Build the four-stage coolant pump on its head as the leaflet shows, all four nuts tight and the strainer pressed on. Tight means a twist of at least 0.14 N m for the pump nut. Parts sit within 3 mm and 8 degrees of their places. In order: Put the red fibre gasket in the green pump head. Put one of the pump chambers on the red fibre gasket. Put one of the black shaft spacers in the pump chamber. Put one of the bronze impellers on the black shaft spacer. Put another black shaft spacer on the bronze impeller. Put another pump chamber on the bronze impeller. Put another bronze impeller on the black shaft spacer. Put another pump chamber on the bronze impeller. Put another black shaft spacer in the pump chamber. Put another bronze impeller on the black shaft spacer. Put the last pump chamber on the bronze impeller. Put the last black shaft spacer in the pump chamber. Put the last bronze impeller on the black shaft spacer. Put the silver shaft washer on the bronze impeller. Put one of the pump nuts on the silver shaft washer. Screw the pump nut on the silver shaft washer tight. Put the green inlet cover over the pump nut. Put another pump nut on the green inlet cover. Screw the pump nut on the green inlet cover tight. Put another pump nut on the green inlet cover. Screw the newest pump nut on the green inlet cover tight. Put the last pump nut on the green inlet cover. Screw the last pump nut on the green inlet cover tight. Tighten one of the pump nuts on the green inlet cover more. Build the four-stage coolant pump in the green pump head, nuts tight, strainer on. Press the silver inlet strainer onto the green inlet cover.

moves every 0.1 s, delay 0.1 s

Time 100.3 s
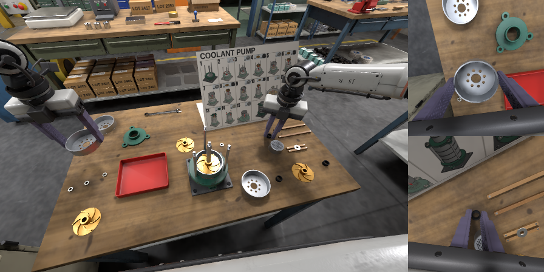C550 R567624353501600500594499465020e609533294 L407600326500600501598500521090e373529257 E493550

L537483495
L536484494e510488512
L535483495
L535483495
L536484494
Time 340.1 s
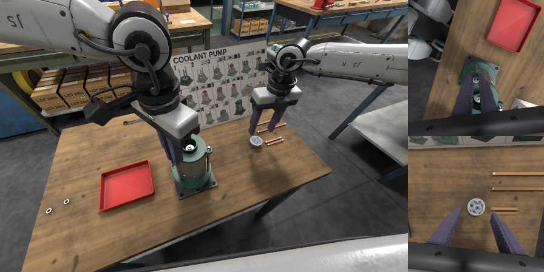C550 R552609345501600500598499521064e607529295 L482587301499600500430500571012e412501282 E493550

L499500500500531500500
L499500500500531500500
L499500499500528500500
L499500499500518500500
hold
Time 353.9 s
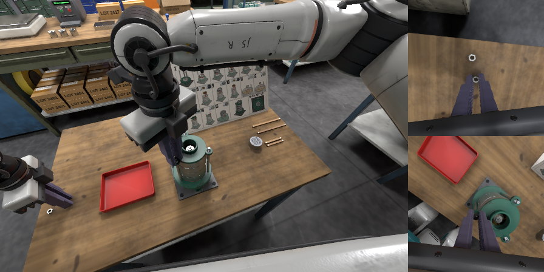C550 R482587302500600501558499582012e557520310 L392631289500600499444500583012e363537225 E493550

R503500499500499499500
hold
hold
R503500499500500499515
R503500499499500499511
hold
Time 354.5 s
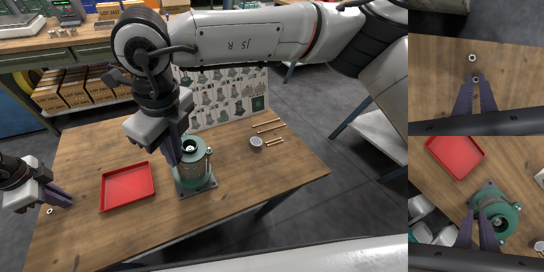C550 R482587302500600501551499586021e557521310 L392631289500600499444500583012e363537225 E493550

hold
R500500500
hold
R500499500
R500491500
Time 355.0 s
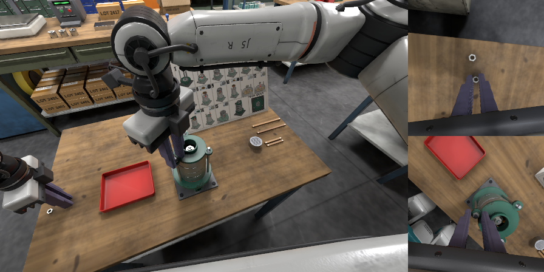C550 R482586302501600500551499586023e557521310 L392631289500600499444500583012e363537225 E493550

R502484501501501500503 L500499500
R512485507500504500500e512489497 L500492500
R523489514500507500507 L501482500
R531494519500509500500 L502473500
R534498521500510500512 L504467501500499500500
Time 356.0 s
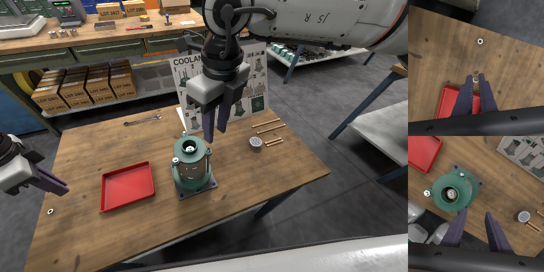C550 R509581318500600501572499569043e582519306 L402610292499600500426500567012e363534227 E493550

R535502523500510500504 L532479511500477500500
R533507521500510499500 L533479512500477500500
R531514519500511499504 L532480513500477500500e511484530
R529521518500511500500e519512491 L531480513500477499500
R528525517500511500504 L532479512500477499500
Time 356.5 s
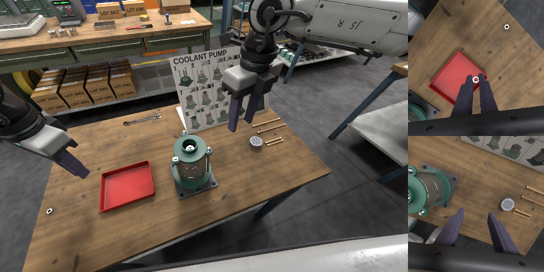C550 R528584330501600500585499553051e596522301 L420597299499600499404499529012e368525244 E493550

R527526517501511500500 L532480512500477500500
R526527517501511500504 L531482513500478500500
R527527517500511499500 L531481513501478500500
R527526516500511499503 L532481512501477500500
R524524514501510500500 L532483512500477499500
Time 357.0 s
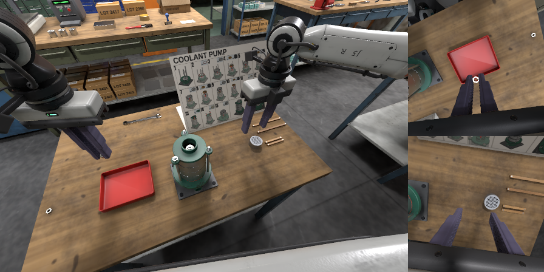C550 R545600340501600500595499532062e605530297 L439585306499600500402499481012e379514262 E493550

R521521513501509500500 L533486513500477499500e524483522
R515516510500507500500 L534490512501477500500
R511512507500504500500 L534494512501476500500
R506507504501502500500 L534497513500476499500
R502502501501501500505 L535500515500477499500
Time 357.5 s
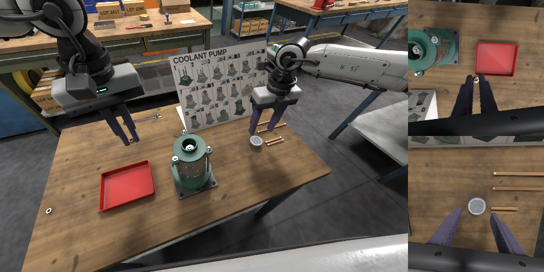C550 R552608345501600500598499522062e608534295 L456580312499600499417499444012e391508272 E493550

L536501514501477500500
L536500513501476500500
L536499513501476500500
R500500500500500500497 L535500513500477499500e535493513
L532501512500479499500
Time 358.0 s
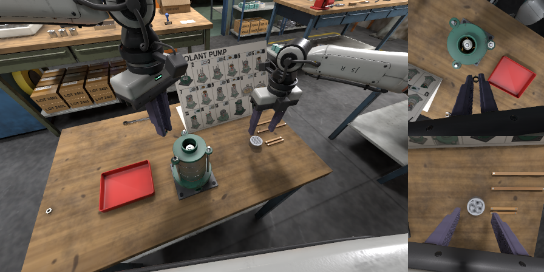C550 R552608345501600501598499521067e608534295 L476580320499600499450499413012e409504283 E493550

L527501511501482500500
L517504507501488500500
L508507503500494499500
L503506501500498499500
hold
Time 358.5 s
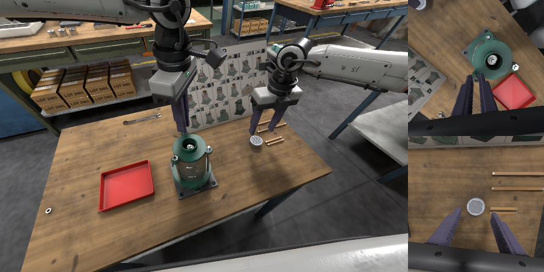C550 R552608345501600501598499521064e608534295 L487582324500600499473499404012e422503287 E493550

R500500500 L500500500
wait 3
L499501500
hold
L499502500
L499502499
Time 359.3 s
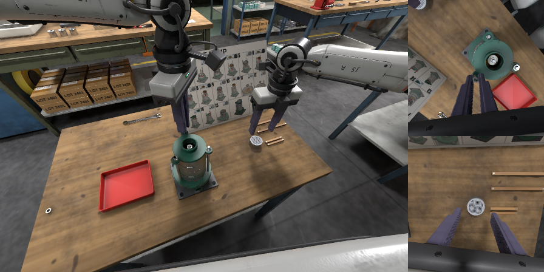C550 R552608345501600501598499521064e608534295 L486583324500600500473500404012e422503287 E493550

hold
hold
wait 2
L500501500
L500502500
L500503500
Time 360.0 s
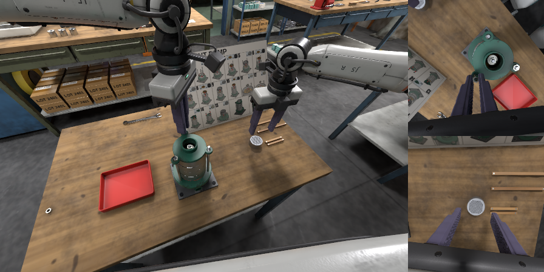C550 R552608345501600501598499521064e608534295 L486583324500600500473500404012e421503287 E493550

L500503500
L500502500500501500500
L500501500500506500500
L500501500500512500500
L500501500500520500500
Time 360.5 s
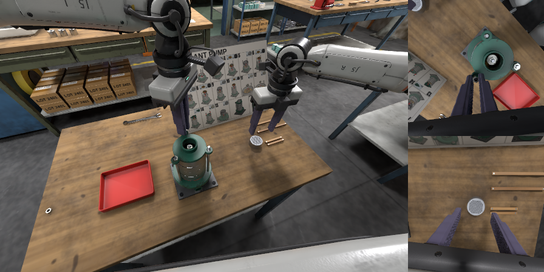C550 R552608345501600501598499521064e608534295 L486585324500600500464500407012e421504288 E493550

L500501500500529500500
L500501500500539500500
L500500501500546500500
L501500500500548500500
L500499501500548500500
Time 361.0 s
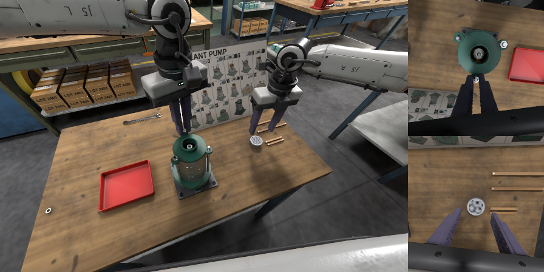C550 R552608345501600501598499521064e608534295 L486585324500600499414499449013e420508289 E493550

L500499501500549500500
L500499501500549500500
L500499501500549500500
L500499500500549500500e498504501
L500500500500549499500
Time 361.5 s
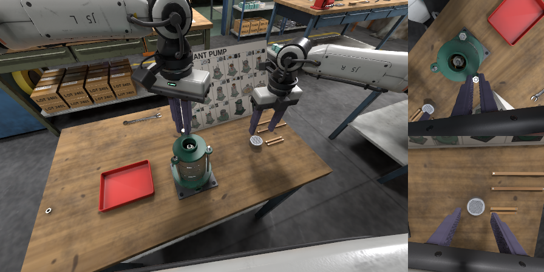C550 R552608345501600501598499521064e608534295 L486585324499600500412499548012e419514291 E493550

L500500500500549500500
L500500500500549500500
L500500500500549500500
L500500500500548500500
L500500500499548500500
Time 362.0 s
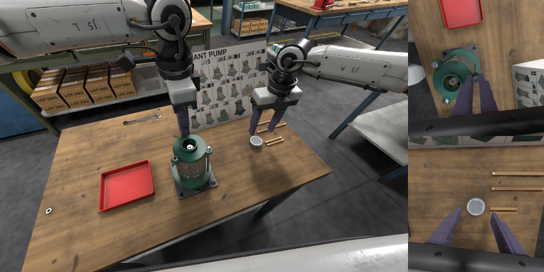C550 R552609345501600501598499521064e608534295 L486585324499600500486500599012e418518292 E493550

L500500500499549500500
L499500501500549500500
L499500501500549500500e499502500
L499500500500549500500
L499500501500549500500
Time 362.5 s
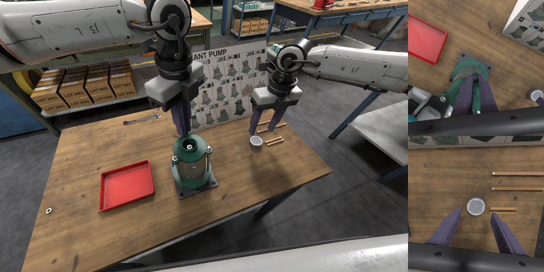C550 R552608345501600501598499521064e608534295 L486585324500600500572500569012e418521292 E493550

L499500501500549500500
L499500501500549500500
L500500501500549500500
L500500501500549500500
L500500501501549500500
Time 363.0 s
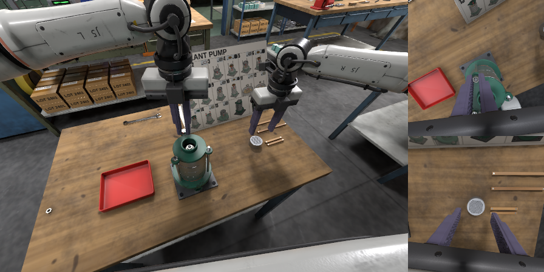C550 R552608345501600501598499521064e608534295 L486585324500600500600500492012e418523293 E493550

L500500501501548500500
L500500501500545500514
L500500501500529500510
hold
hold
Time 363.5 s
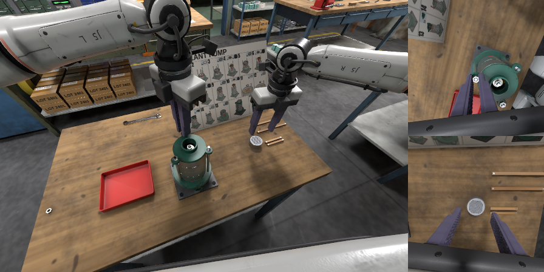C550 R552608345501600501598499521064e608534295 L486585324500600500569500428014e418526293 E493550

hold
hold
L500500499500496500500
L501500500500478500500e500495499
L501501500500458500500
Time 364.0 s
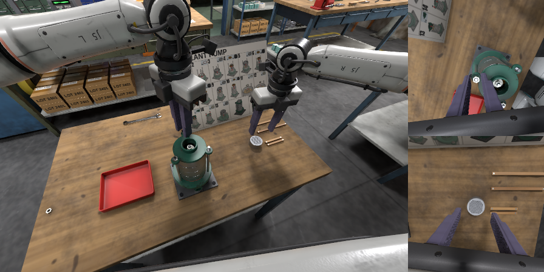C550 R552608345501600501598499521064e608534295 L486585324500600500574500433022e418526293 E493550

L500500500500449500500
L500500500500448500500
L500500500500447500500
L500500500500447500500
L499500500500448500500
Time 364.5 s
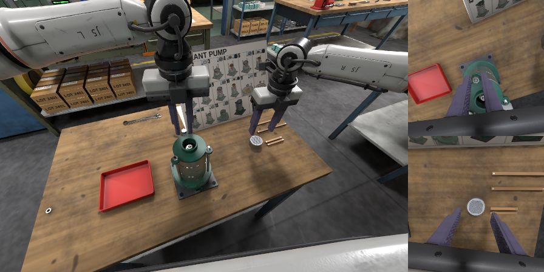C550 R552608345501600501598499521064e608534295 L486585324499600500594500533022e418522293 E493550

L499499501500448500500e499492498
L500499501500447500500
L501500500500447500500
L500500500501448500500
L499500500501448500500
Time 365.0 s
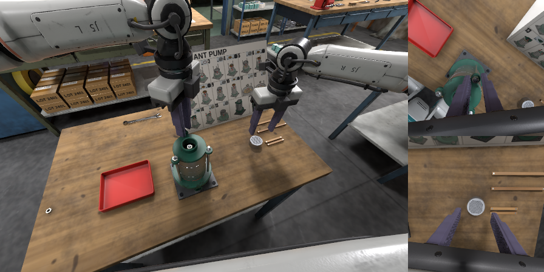C550 R552608345501600501598499521064e608534295 L486585324499600500532500595022e418520292 E493550

L500500500500448500500
L500500500500448500500
L500500500500447500500e500490498
L500500500500447500500
L500500500501448500500
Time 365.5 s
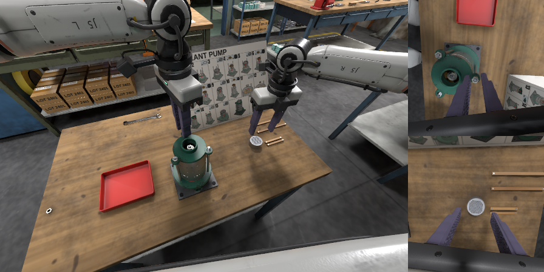C550 R552609345501600501598499521064e608534295 L486586324499600499437500577022e419517291 E493550

L500500500501448500500
L500500499500447500500
L500500500500447500500
L500500501500448500500
L501500500500448500500e503489496
